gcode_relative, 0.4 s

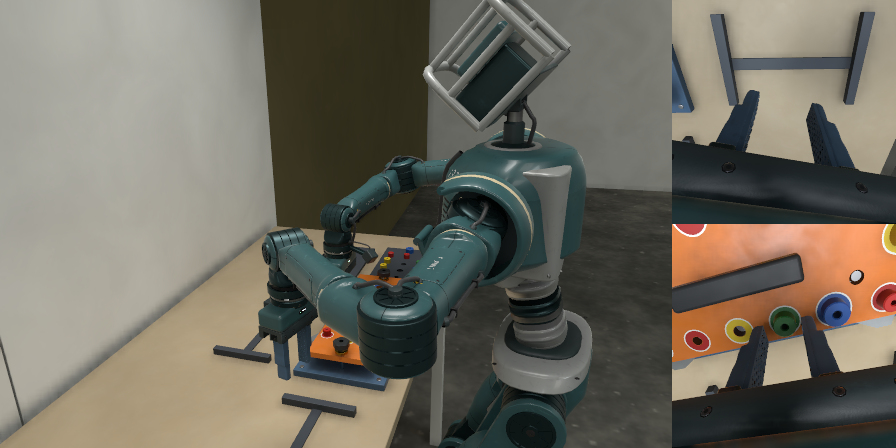R 395 0 87, -1 0 -100, -11 99 0, 33. L 304 366 167, 0 -1 -100, 12 99 0, 47. Base. Camera -129 1049 699, 42 -84 -34, -90 -44 -4

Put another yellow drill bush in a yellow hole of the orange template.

T1 G91 G1 X6.4 Y-76.4 Z1.3
